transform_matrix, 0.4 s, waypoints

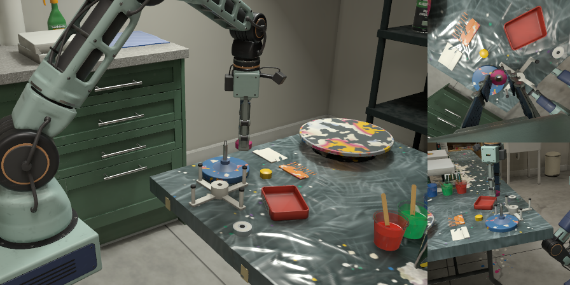R 575 -4 130, 0 0 -100, -71 -70 0, 41. Camera -219 -735 592, 63 67 -40, 73 -68 1
matrix: 0.700 -0.714 0.002 0.575 -0.714 -0.700 0.004 -0.004 -0.002 -0.004 -1.000 0.130; gripper: 0.041

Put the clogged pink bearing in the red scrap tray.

matrix: 0.700 -0.714 0.001 0.562 -0.714 -0.700 0.000 -0.138 0.001 -0.001 -1.000 0.101; gripper: 0.031
